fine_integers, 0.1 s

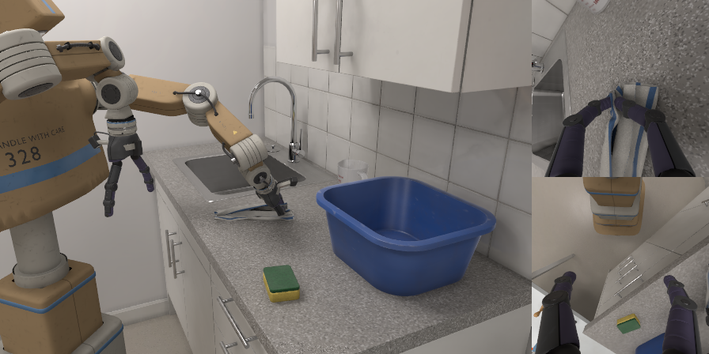R 282 38 197, 0 0 -100, 0 100 0, 126, tips 0 -74 146, 0 74 147. L 494 462 25, 10 68 -73, 44 -69 -58, 0, tips 0 -1 144, 0 -17 146. Camera 892 -703 567, -34 88 -34, 93 36 -1
28190,3799,19743,17,-31406,15,12610,0,-7438,14612,0,7362,14674,49434,46242,2532,-23610,-5072,-3386,0,0,-102,14442,0,-1716,14567

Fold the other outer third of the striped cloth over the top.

28172,3808,19753,15,-31406,21,12610,0,-7436,14613,0,7361,14675,49661,46304,3897,-24015,-4951,-3677,0,0,-1138,13839,0,87,13858
